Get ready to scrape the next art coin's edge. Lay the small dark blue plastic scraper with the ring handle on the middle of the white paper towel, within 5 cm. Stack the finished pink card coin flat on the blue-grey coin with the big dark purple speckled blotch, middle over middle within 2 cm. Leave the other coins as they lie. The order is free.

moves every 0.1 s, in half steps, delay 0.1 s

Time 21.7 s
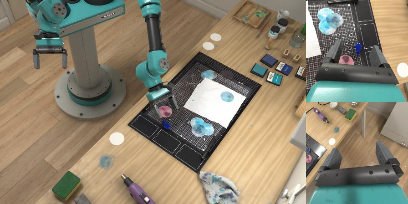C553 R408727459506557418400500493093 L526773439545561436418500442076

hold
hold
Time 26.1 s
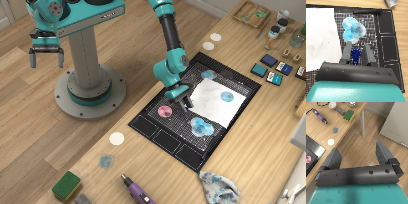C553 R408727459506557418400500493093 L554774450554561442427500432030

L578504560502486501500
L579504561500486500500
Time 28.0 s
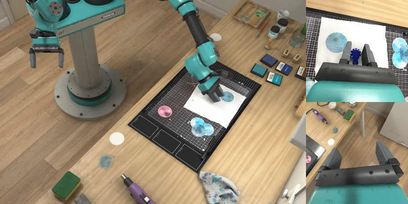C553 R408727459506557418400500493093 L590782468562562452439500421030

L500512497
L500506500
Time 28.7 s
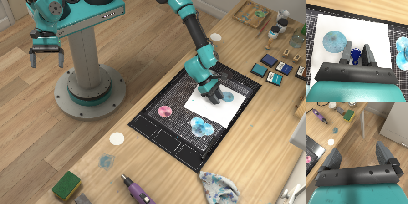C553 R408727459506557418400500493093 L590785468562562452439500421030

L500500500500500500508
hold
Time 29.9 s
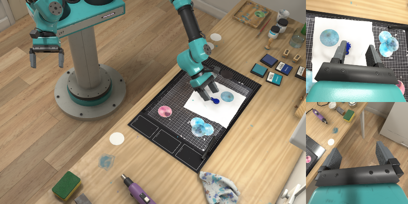C553 R408727459506557418400500493093 L573773466557559443430499428062

L393494486496524495516
L392498485495524494500
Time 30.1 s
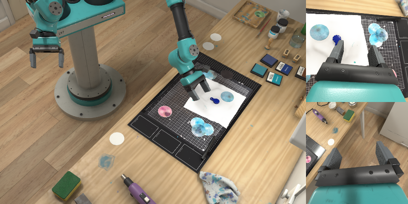C553 R408727459506557418400500493093 L558772464552556435422499437078

L393500486494522495515
L393502486495522496500
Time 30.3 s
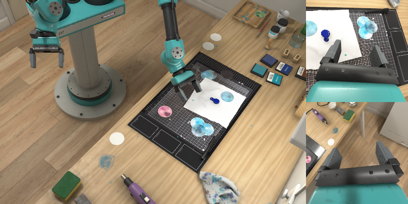C553 R408727459506557418400500493093 L547772463547554430417499444090

L398504487495520496507
L414504489495514496500
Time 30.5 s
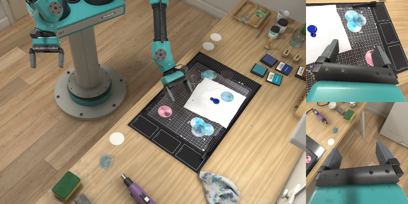C553 R408727459506557418400500493093 L536773462542552426413499450094

L428504490497512498500
L446504493498508499500
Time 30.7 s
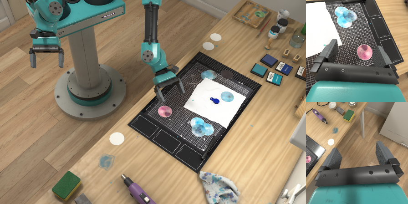C553 R408727459506557418400500493093 L530773461540551424412499453094

L461502496498504499500
L480500497498502499500
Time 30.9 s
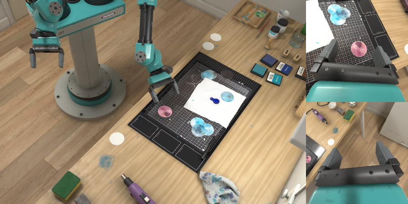C553 R408727459506557418400500493093 L525773460539550423411500455094

hold
hold
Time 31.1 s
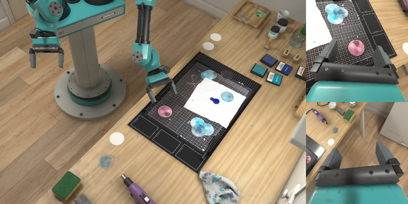C553 R408727459506557418400500493093 L525773460539550423411500455094

hold
L504512488500500500497
L507522473
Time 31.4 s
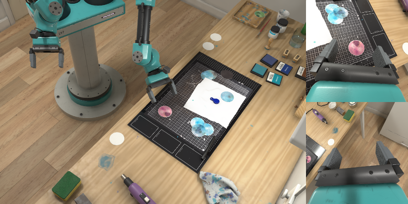C553 R408727459506557418400500493093 L525774459539550423411500455091

L510530470500500500497
L509528472
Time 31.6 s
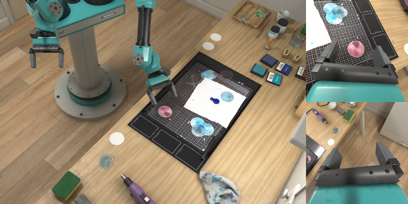C553 R408727459506557418400500493093 L526776457539550423411500455088

L507530478500500500497
L505526484
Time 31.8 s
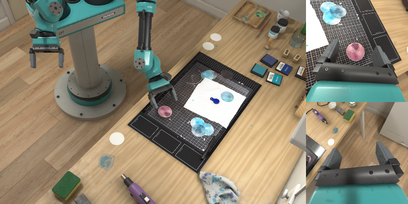C553 R408727459506557418400500493093 L527780454539550423411500455085

L504524491500500500497
L501522496
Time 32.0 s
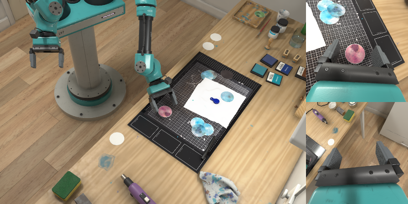C553 R408727459506557418400500493093 L527782452539550423411500455082

L500518500500500500497
L500510500
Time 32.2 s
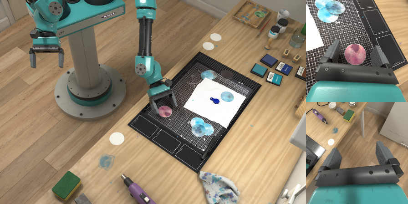C553 R408727459506557418400500493093 L527785452539550423411500455079

L500506500500500500497
hold
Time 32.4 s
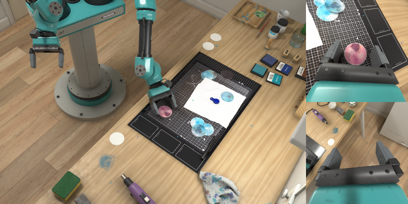C553 R408727459506557418400500493093 L527785452539550423411500455076

hold
L499504502500500500497
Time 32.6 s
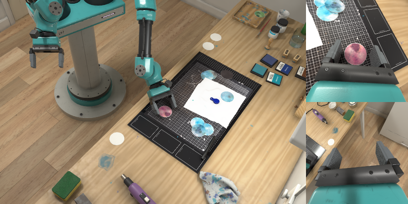C553 R408727459506557418400500493093 L527785452539550422411500455076

hold
L498504499502500501497
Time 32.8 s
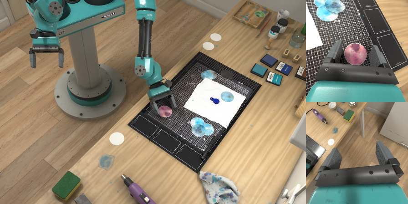C553 R408727459506557418400500493093 L527785452539549422411500455073

hold
L499504502500500500497
